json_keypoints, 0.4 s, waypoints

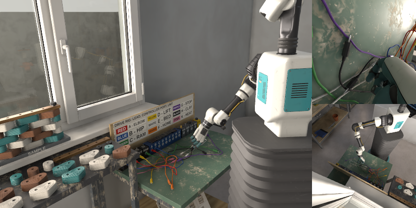R 261 -516 52, 50 -52 -69, 29 85 -43, 25, tips 16 19 106, 16 74 107, 6 44 74, -10 40 66, -21 39 59. Base. Camera 469 944 783, 1 -95 -30, -100 0 -4
{"arm": {"points": [200.6, -453.7, 134.8, 253.9, -535.6, 61.5, 267.2, -496.9, 42.0], "thumb": [16.0, 18.8, 106.5], "index": [16.4, 74.5, 107.2], "middle": [6.4, 43.8, 74.3], "ring": [-10.1, 40.3, 66.2], "little": [-21.2, 39.1, 59.5]}, "base": [0.0, 0.0, 0.000]}

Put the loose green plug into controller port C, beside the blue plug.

{"arm": {"points": [207.4, -465.9, 147.8, 219.5, -535.7, 48.3, 234.6, -496.2, 32.7], "thumb": [15.9, 19.1, 106.9], "index": [16.3, 74.6, 107.3], "middle": [6.4, 43.8, 74.4], "ring": [-10.3, 40.5, 65.7], "little": [-20.8, 39.1, 59.6]}}
